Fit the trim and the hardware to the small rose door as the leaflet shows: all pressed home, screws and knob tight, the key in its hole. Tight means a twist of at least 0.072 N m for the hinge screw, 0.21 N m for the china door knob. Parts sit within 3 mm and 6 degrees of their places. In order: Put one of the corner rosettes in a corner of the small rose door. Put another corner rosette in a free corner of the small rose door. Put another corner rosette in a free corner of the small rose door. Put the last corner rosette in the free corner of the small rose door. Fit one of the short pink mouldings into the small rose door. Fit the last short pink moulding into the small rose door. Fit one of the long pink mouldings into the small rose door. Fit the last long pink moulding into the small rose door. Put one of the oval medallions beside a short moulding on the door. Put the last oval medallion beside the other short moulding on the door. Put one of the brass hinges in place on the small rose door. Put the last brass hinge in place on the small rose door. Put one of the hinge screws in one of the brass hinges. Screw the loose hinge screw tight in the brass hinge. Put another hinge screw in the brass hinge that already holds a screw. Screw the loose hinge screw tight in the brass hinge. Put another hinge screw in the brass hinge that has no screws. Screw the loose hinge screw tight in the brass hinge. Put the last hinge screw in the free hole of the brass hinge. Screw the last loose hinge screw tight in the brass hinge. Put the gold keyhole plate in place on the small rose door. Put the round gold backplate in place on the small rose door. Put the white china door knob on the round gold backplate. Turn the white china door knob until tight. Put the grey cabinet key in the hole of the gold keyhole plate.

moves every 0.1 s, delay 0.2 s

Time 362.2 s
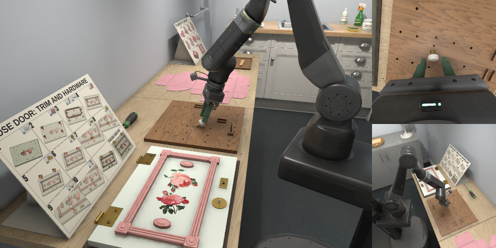C528 R517629506472596497490500600039e564491476

hold
R501500499
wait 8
R499504500500498500500
R497510499500496500500
R497512499500497500500
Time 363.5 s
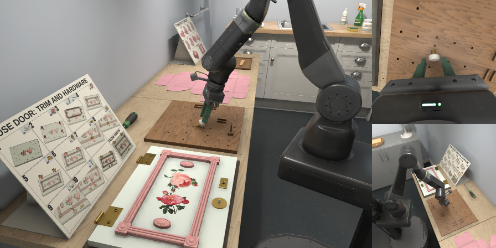C528 R517629506472596497490500599039e563491476

R497511499
R498508500
R499506500
hold
R501500499
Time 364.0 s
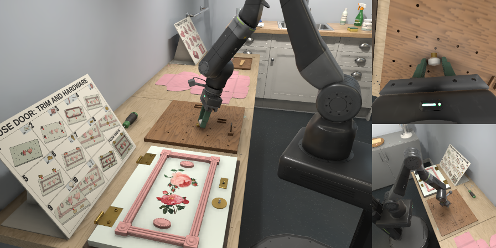C528 R515635506472596496487500599039e558495478

R501499499500500500460
hold
hold
hold
hold
hold
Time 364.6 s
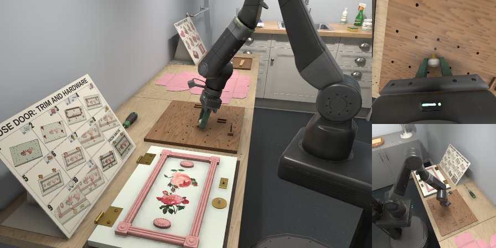C528 R515636506472596496487500599030e558495478

R502492500500500499500
R502482499500500497500
R502471493501500493500
R503466485501501490500
R504474470500501489500
R504488456500501488500
